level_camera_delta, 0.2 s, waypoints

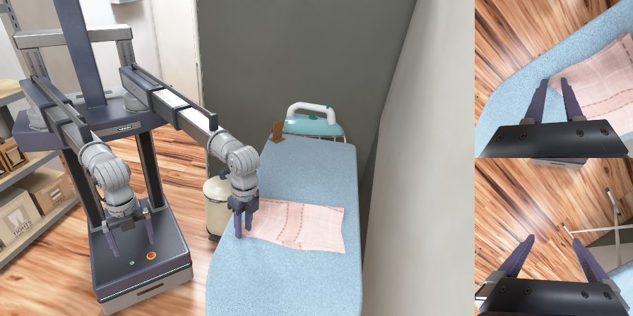R -276 613 498, 0 100 0, 89 0 45, 80. L 16 614 551, 1 100 0, 71 -1 71, 28. Camera 1509, 0 56 83, 100 0 0

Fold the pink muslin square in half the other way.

R500500500 L498500498
